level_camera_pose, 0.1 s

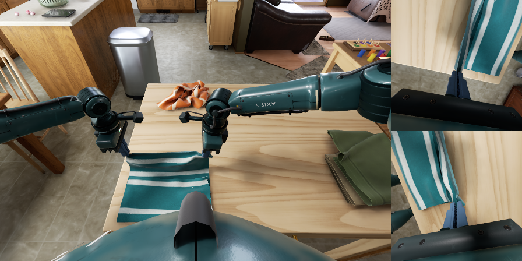R 32 505 357, -14 99 0, 0 0 100, 3. L -231 502 359, 8 100 1, -1 1 -100, 2. Base. Head 0 48. Camera 1425, 0 74 67, 100 0 0
R508626339486599500500500600003 L442625340508600501499501400002 B500500500 E500500

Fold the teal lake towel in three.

R508624336487599499500501600000 L442623336508600500499500400000
